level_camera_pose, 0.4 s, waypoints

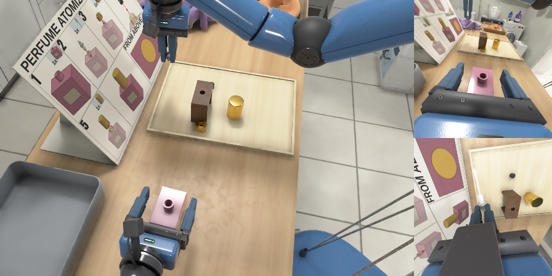R -64 562 659, 0 100 0, 100 0 -9, 11. L -43 616 306, 23 24 94, 97 0 -23, 83. Base. Camera 703, 4 80 60, 100 -5 0
R484640415500600500600500491011 L489654326523524594597500477083 B500500500

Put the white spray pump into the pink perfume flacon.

R484631415500600500600500491009
